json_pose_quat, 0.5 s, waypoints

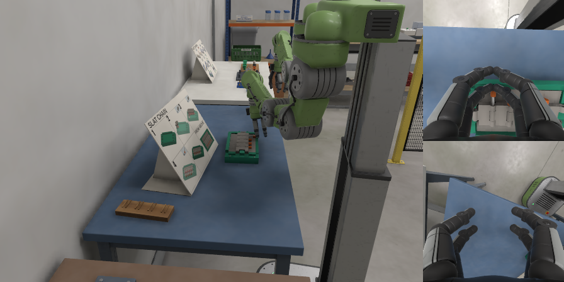R 206 -686 164, 0 0 -100, -51 86 0, 64, tips 18 -40 147, 18 40 147, -18 40 147, -18 -40 147. L 252 -305 55, -20 -2 -98, -12 99 0, 0, tips 18 5 147, 18 -7 147, -18 -6 147, -18 6 146. Base. Camera 149 1077 672, 22 -88 -43, -97 -23 -2
{"right": {"position": [0.206, -0.686, 0.164], "rotation": [0.002, -0.263, 0.965, 0.001], "gripper": 0.064, "thumb": [0.018, -0.040, 0.147], "index": [0.018, 0.040, 0.147], "middle": [-0.018, 0.040, 0.147], "ring": [-0.018, -0.040, 0.147]}, "left": {"position": [0.252, -0.305, 0.055], "rotation": [0.101, 0.061, -0.993, 0.006], "gripper": 0.000, "thumb": [0.018, 0.005, 0.147], "index": [0.018, -0.007, 0.147], "middle": [-0.018, -0.006, 0.147], "ring": [-0.018, 0.006, 0.146]}, "base": [0.000, 0.000, 0.000]}

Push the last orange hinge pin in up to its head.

{"left": {"position": [0.273, -0.303, 0.055], "rotation": [0.101, 0.060, -0.993, 0.006], "thumb": [0.018, 0.002, 0.145], "index": [0.018, -0.001, 0.144], "middle": [-0.018, 0.000, 0.144], "ring": [-0.018, 0.001, 0.144]}}
